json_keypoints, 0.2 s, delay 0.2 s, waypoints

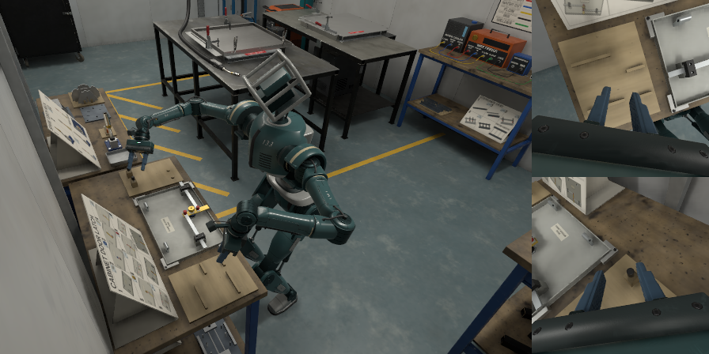R 557 -313 101, 48 62 -62, 80 -59 3, 47. L 480 337 138, 32 -21 -92, -53 -85 0, 30. Base. Camera 813 1014 1055, -46 -64 -62, -83 55 5
{"right": {"points": [499.5, -386.7, 176.1, 529.9, -292.6, 100.3, 584.1, -332.7, 102.2]}, "left": {"points": [441.1, 362.1, 248.9, 466.7, 315.8, 138.3, 493.4, 358.3, 138.1]}, "base": [0.0, 0.0, 0.000]}

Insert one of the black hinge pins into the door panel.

{"right": {"points": [506.2, -400.3, 171.2, 540.6, -302.1, 102.5, 593.6, -343.7, 102.8]}, "left": {"points": [441.3, 362.1, 248.9, 466.8, 315.8, 138.3, 493.5, 358.4, 138.0]}, "base": [-0.6, 0.1, 0.000]}
